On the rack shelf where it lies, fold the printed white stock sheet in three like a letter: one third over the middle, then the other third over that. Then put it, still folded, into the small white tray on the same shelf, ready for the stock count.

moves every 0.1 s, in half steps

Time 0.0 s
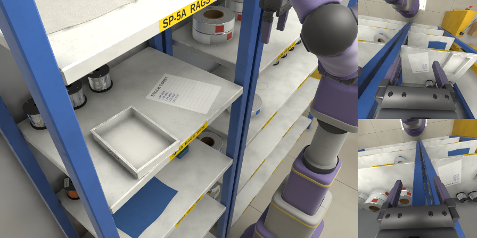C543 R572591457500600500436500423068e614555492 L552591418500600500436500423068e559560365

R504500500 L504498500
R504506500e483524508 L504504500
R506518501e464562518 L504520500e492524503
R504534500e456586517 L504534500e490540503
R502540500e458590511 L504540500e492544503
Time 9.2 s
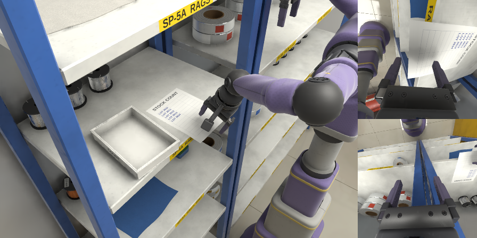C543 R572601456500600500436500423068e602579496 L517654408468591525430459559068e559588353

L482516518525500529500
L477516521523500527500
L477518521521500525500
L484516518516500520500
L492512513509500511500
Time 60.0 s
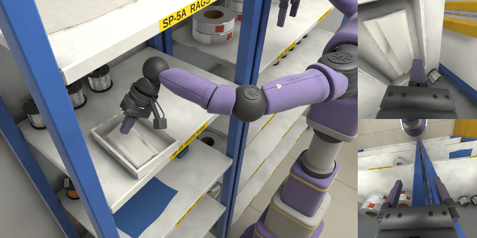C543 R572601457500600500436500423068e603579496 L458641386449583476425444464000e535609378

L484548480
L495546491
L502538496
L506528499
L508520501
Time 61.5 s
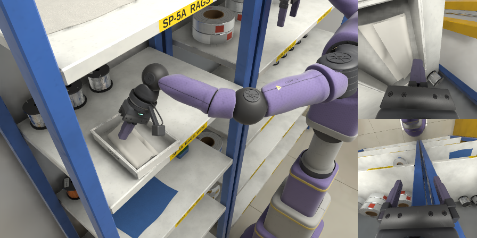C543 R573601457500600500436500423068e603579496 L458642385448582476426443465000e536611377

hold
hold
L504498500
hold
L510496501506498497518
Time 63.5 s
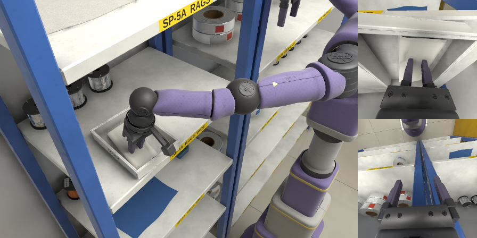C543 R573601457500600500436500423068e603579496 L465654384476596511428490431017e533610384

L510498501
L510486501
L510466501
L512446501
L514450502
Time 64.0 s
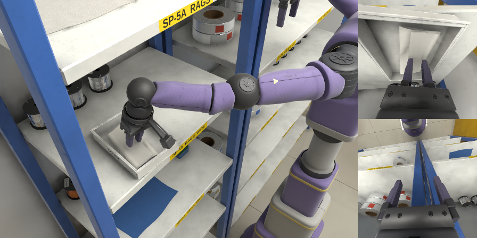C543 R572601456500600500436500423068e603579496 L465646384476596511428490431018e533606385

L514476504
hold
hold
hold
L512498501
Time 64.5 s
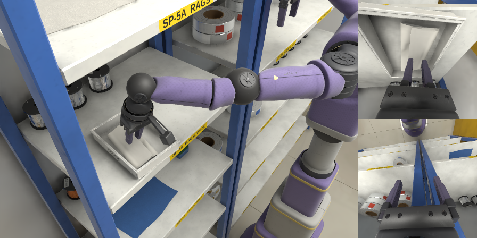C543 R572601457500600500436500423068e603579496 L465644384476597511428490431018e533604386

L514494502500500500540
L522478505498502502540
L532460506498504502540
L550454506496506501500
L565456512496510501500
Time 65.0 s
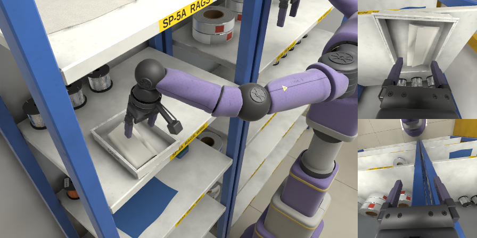C543 R572601457500600500436500423068e603579496 L471636386475597509426487434060e536606375

L577464514494512503500
L583472516492514503500
L583482516492514501500
L577490516494512501500
L565496512494512501500
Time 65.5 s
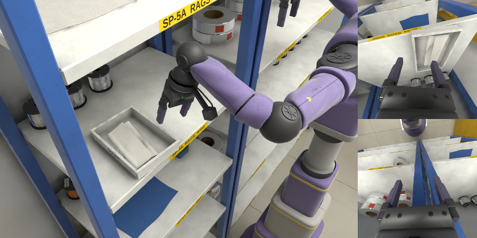C543 R572601457500600500436500423068e603580496 L492631390473596505419480445060e547606359

L549498508496510500500
L530498506
hold
hold
hold
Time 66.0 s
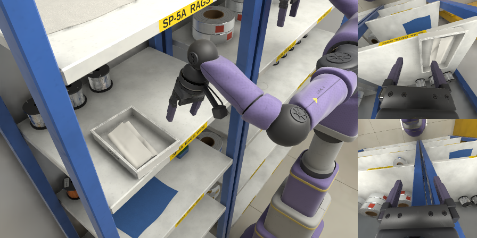C543 R572601457500600500436500423068e602580496 L496631391474596504417480448060e550605356

hold
hold
L504498499
hold
L504498500
hold
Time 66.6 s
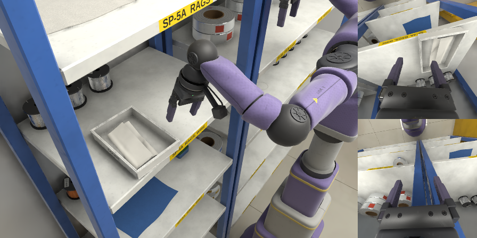C543 R572601457500600500436500423068e603580496 L496630391474596504417480448060e550605356

hold
hold
hold
hold
hold
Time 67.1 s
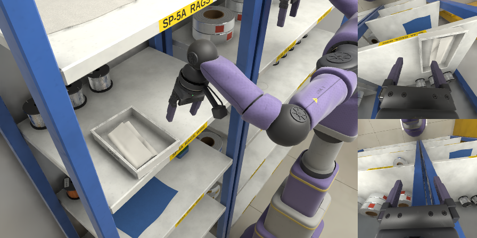C543 R572601457500600500436500423068e603580496 L496630391474596504417480448060e550605356

done
